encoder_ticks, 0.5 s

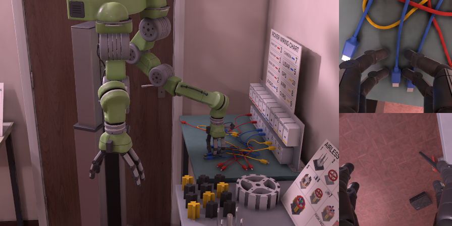R joints 63 5 78 36 106 164 39, 297 -618 265, 0 0 -100, 100 7 0, 126, tips 18 -74 147, 18 74 147, -18 74 147, -18 -74 147. L joints -11 -40 86 37 31 -100 169, 409 134 15, -1 0 -100, 61 -80 0, 22, tips 18 19 146, 18 -19 147, -18 -19 146, -18 19 147. Torso joints 815. Base. Camera 847 -1629 918, -33 87 -37, 93 36 1
2763,2101,2931,2454,3254,3911,2493,126,18,-74,147,18,74,147,-18,74,147,-18,-74,147,1928,1593,3025,2468,2403,910,3966,22,18,19,146,18,-19,147,-18,-19,146,-18,19,147,815,0,0,2048

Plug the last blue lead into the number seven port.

2762,2100,2932,2453,3253,3911,2493,126,18,-74,147,18,74,147,-18,74,147,-18,-74,147,1928,1602,3009,2476,2405,904,3968,10,18,14,146,18,-13,146,-18,-14,145,-18,12,146,814,0,0,2048
